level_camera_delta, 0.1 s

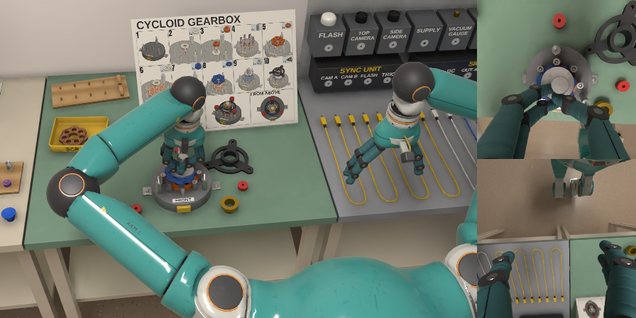R 333 875 816, 0 100 0, -99 0 -13, 126, tips 0 -75 146, 12 74 147, -12 74 147. L -94 991 924, -9 99 8, 99 9 7, 0, tips 0 1 140, 12 -12 146, -12 -1 143. Base. Camera 1081, 3 72 69, 100 -4 0

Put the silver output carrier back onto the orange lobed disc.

R500500501 L502502502500501500500t500509504i500505499m500494503 B500500500
